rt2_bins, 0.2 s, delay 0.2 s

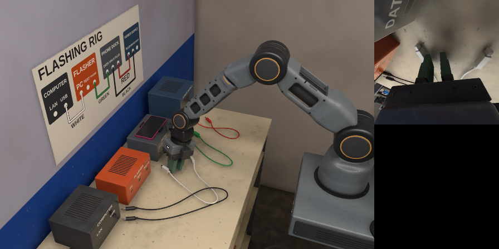R 588 36 22, 14 17 -97, -55 -80 -23, 17. Base. Camera 207 938 871, 29 -77 -57, -94 -35 0

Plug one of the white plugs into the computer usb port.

0 129 130 130 137 124 135 198 128 128 128
